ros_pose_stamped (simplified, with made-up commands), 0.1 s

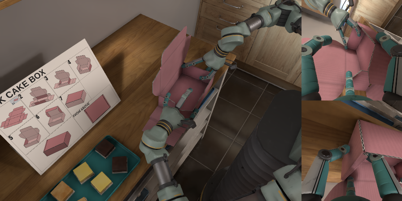R 522 -129 898, 28 15 -95, 9 98 18, 63, tips 0 -12 148, 5 8 146, -85 45 141. L 485 81 954, 6 -100 -6, -79 -1 -61, 115, tips 0 63 150, 46 -27 146, -66 -47 147. Base. Camera 246 633 1686, 37 -50 -78, -80 -61 1
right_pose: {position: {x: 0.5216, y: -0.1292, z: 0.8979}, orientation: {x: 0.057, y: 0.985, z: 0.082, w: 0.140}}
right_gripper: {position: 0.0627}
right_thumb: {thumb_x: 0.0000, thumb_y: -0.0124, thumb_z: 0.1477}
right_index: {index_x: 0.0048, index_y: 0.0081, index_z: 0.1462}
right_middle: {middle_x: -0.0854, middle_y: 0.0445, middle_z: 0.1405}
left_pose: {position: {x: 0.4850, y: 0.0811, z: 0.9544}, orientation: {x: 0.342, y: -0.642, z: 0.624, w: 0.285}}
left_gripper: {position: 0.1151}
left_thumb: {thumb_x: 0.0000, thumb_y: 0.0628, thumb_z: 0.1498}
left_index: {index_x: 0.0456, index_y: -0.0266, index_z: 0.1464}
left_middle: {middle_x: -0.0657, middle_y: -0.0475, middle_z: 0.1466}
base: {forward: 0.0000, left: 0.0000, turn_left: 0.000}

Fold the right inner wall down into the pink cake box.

right_pose: {position: {x: 0.5198, y: -0.1280, z: 0.8946}, orientation: {x: 0.045, y: 0.982, z: 0.081, w: 0.167}}
right_gripper: {position: 0.0469}
right_thumb: {thumb_x: 0.0000, thumb_y: -0.0077, thumb_z: 0.1461}
right_index: {index_x: 0.0032, index_y: -0.0016, index_z: 0.1431}
right_middle: {middle_x: -0.0825, middle_y: 0.0476, middle_z: 0.1414}
left_pose: {position: {x: 0.4851, y: 0.0808, z: 0.9504}, orientation: {x: 0.350, y: -0.637, z: 0.620, w: 0.295}}
left_gripper: {position: 0.1164}
left_thumb: {thumb_x: 0.0000, thumb_y: 0.0613, thumb_z: 0.1500}
left_index: {index_x: 0.0458, index_y: -0.0269, index_z: 0.1464}
left_middle: {middle_x: -0.0733, middle_y: -0.0405, middle_z: 0.1455}
base: {forward: 0.0002, left: 0.0000, turn_left: 0.000}
